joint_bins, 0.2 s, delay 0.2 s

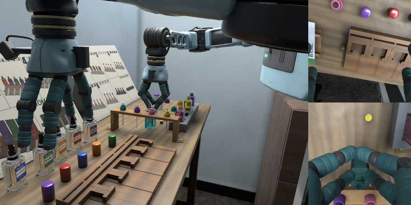R joints 78 43 -83 110 -99 92 78, 437 -138 88, 0 0 -100, -98 20 0, 0, tips 18 -10 127, 19 3 125, -19 14 129, -19 -13 129. L joints 89 50 -81 83 -92 98 -56, 538 284 165, 0 0 -100, 0 -100 0, 112, tips 19 66 131, 19 -66 131, -19 -66 131, -19 66 131. Torso joints 637. Base. Camera 349 613 301, 11 -96 -27, -99 -13 4

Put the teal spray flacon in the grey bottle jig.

128 128 128 128 128 128 128 0 128 128 128 128 128 128 128 128 128 128 128 128 128 128 128 128 128 128 128 255 128 128 128 128 128 128 128 128 128 128 128 128 128 128 128 128
